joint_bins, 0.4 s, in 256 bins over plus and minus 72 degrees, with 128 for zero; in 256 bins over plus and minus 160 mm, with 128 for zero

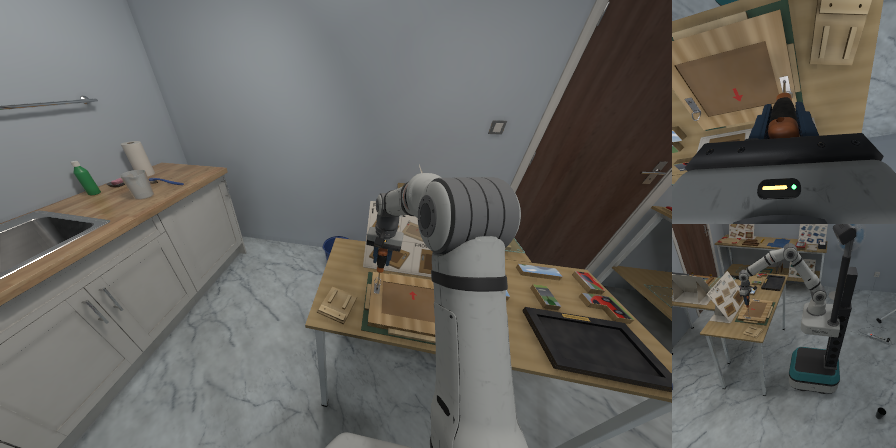R joints -11 30 92 0 57 21, 617 112 987, 1 0 -100, 16 99 0, 33. Torso joints 480. Base. Camera 11 166 1531, 82 15 -55, 18 -98 0

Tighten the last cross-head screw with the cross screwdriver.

128 128 128 128 128 141 1 128 128 128 128
